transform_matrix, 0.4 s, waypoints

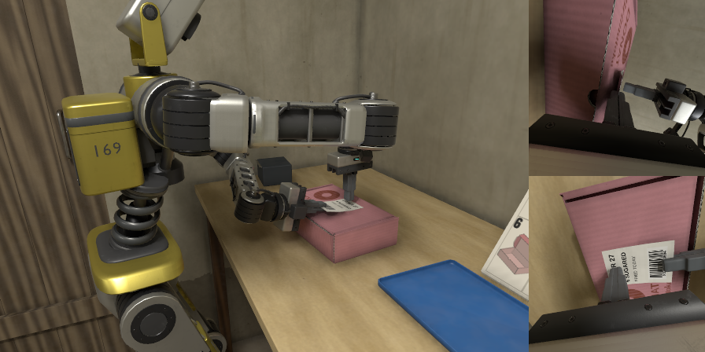R 497 -62 101, 0 0 -100, -100 3 0, 0. L 408 -56 90, 97 3 -24, 24 -1 97, 0. Base. Camera -119 -773 477, 43 84 -32, 88 -47 -5
right matrix: -0.033 -0.999 -0.004 0.497 -0.999 0.033 0.001 -0.062 -0.001 0.004 -1.000 0.101; gripper: 0.000
left matrix: -0.024 0.242 0.970 0.408 0.999 -0.015 0.028 -0.056 0.021 0.970 -0.242 0.090; gripper: 0.000
base: 0.000 0.000 0.000

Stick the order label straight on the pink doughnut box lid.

right matrix: -0.033 -0.999 -0.004 0.497 -0.999 0.033 0.001 -0.062 0.000 0.004 -1.000 0.086
left matrix: -0.022 0.242 0.970 0.407 1.000 -0.015 0.027 -0.056 0.021 0.970 -0.242 0.090
